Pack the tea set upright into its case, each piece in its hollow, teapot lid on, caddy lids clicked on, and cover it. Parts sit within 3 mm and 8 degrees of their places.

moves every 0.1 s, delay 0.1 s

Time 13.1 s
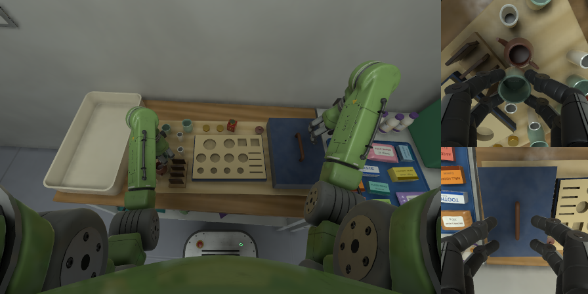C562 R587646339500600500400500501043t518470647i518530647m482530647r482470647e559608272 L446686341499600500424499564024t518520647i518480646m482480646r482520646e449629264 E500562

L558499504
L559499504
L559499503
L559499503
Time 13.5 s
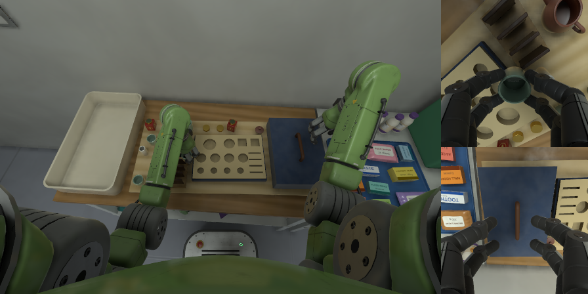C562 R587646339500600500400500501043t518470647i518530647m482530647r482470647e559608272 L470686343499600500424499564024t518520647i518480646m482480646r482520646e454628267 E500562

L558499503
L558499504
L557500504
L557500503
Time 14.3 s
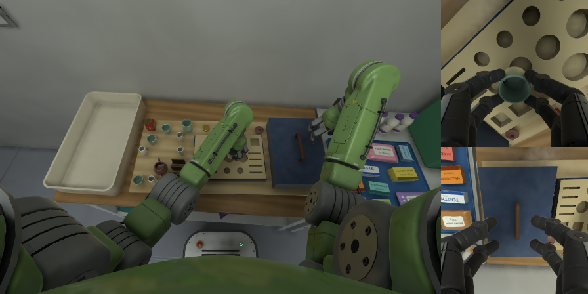C562 R587646339500600500400500501043t518470647i518530647m482530647r482470647e558608272 L517687346499600499424500564023t518520647i518480646m482480646r482520646e474620283 E500562

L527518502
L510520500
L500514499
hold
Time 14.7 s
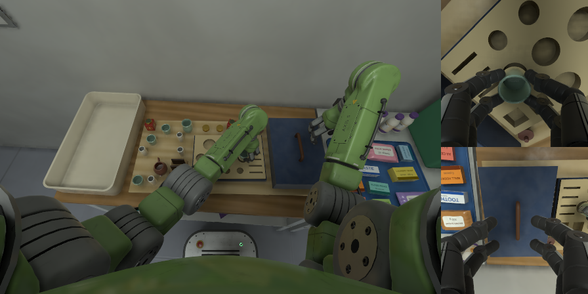C562 R586646339500600500400500501043t518470647i518530647m482530647r482470647e558608271 L524695347499600499424500564023t518520647i518480646m482480646r482520646e478620286 E500562

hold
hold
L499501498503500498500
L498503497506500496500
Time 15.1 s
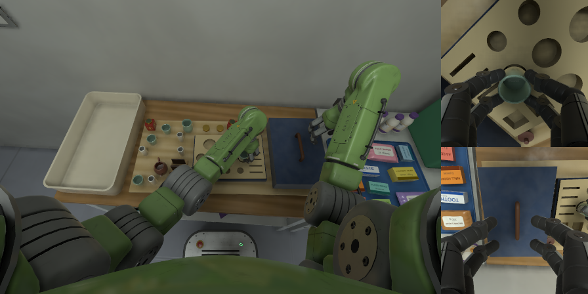C562 R587646339500600500400500501043t518470647i518530647m482530647r482470647e558608271 L524695347501600502424500564023t518520647i518480646m482480646r482520646e477621285 E500562

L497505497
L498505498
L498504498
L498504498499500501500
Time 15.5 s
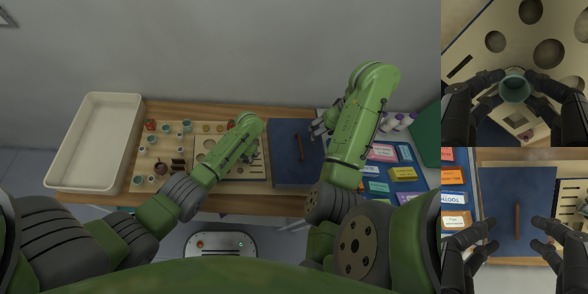C562 R587646339500600500400500501043t518470647i518530647m482530647r482470647e558608272 L524697346503600505424499564023t518520647i518480646m482480646r482520646e476623282 E500562

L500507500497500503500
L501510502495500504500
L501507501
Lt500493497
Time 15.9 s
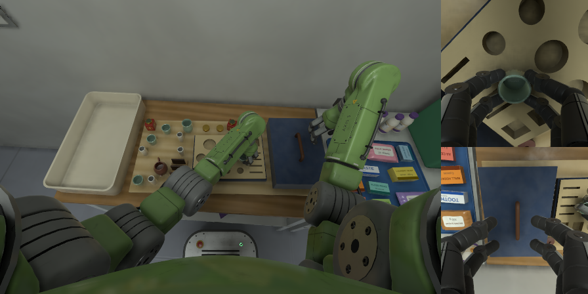C562 R587646339500600500400500501043t518470647i518530647m482530647r482470647e558608271 L524700347499600500424499564023t518520647i518480646m482480646r482520646e479621287 E500562

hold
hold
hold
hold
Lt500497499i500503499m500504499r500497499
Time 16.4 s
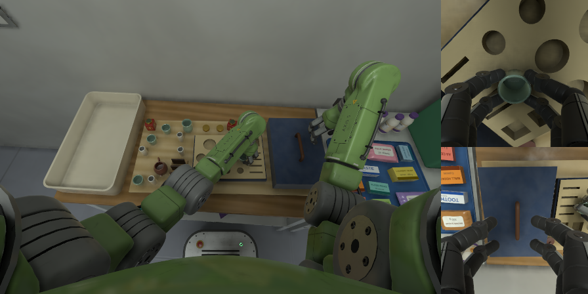C562 R587646339500600500400500501043t518470647i518530647m482530647r482470647e558608272 L524700347499600500424499564024t519520646i518480646m482479646r482520646e479621286 E500562

L499499499t500500501i500501500m500501500r500499500
L499498499t500501500i500499500m500499500r500501500
L499497499t500501500i500498500m500498500r500502500
L499496499t500502499i500498500m500498500r500502500
L500493500t500503500i500497500m500497500r500503500
L499482500t500508500i500492500m500493500r500507500
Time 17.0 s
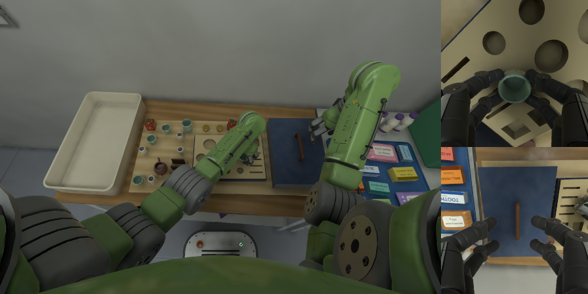C562 R587646339500600500400500501043t518470647i518530647m482530647r482470647e558608272 L524700347499600500424499564028t519522646i518478646m482477646r482522646e479621286 E500562

L497470499r500507500
L484468495
L469473492499501500500
L455485489499502500500t499501500m500499500e474510481
